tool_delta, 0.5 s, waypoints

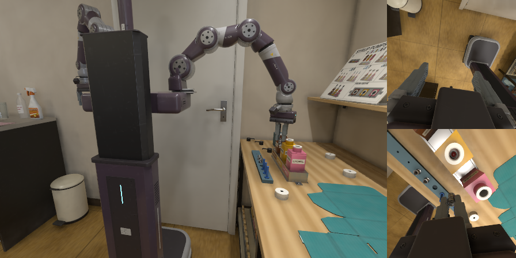R 390 227 774, 0 100 0, 75 0 -66, 16. L -643 94 1104, 0 100 0, 98 0 -19, 94. Base. Camera 394, 0 23 97, 100 1 0

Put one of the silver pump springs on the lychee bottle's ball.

R499571467500500500493 L500501500500500500500 B500500500
